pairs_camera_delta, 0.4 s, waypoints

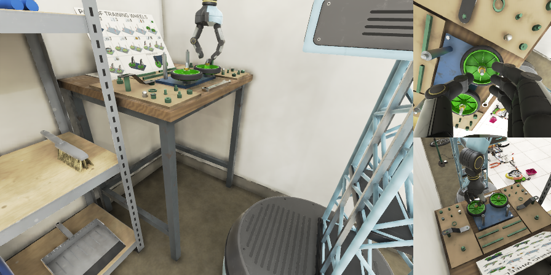R 5 -372 873, -3 88 48, 99 10 -12, 36, tips 0 -30 176, 30 29 178, 0 28 178, -30 28 178. Base. Camera 1012, 3 -87 -49

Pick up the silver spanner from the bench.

position x=+23 y=+28 z=-63 rotation rx=-0.1 ry=+11.0 rz=+6.3 grip=+11 thumb thumb_x=+0 thumb_y=-7 thumb_z=+0 index index_x=+0 index_y=+6 index_z=+0 middle middle_x=+0 middle_y=+7 middle_z=+0 ring ring_x=+0 ring_y=+7 ring_z=+0
